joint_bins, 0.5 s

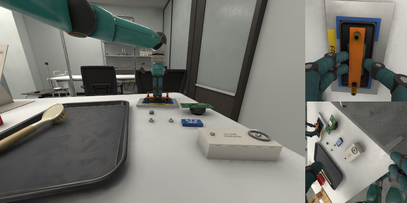R joints 155 116 -119 124 -53 59 -40, 436 -257 960, 23 60 -77, -27 -72 -64, 109, tips 0 -64 145, 12 63 146, -12 62 147. L joints 110 47 -74 51 -88 89 48, 668 211 795, -4 -2 -100, 94 33 -4, 24, tips 0 21 146, 12 -20 147, -12 -20 147. Torso joints 356. Base. Head 22 17. Camera 178 36 922, 88 36 -29, 38 -92 0

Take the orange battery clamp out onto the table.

128 128 128 128 128 128 128 222 128 128 128 128 128 128 128 128 128 127 128 128 130 128 127 129 47 128 128 128 128 128 128 128 128 128 128 128 128 128 128 128
